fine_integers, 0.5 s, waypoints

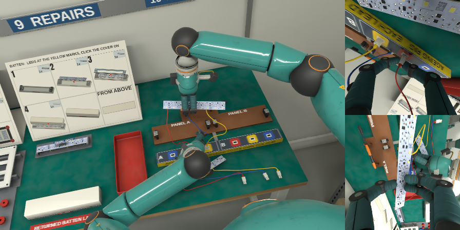R 536 93 206, 1 4 -100, -99 12 0, 12, tips 0 -19 130, 12 11 129, -12 10 132. L 498 113 46, 71 0 -70, -35 86 -36, 25, tips 0 7 142, 12 -13 142, -12 -57 147. Base. Camera -82 176 910, 65 -3 -76, -17 -98 -10
53585,9296,20599,-20583,23325,402,1210,0,-1878,12999,1151,1097,12911,-1151,986,13208,49814,11319,4629,-6181,22828,-2578,2496,0,685,14235,1152,-1320,14199,-1151,-5723,14650,0,0,0

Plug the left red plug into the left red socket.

53596,9299,20585,-20585,23327,404,58,0,-1286,12704,1152,1049,12915,-1151,275,12892,49802,11295,4162,-6178,22846,-2567,967,0,163,13904,1151,-440,13834,-1151,-5708,14665,-6,-1,0
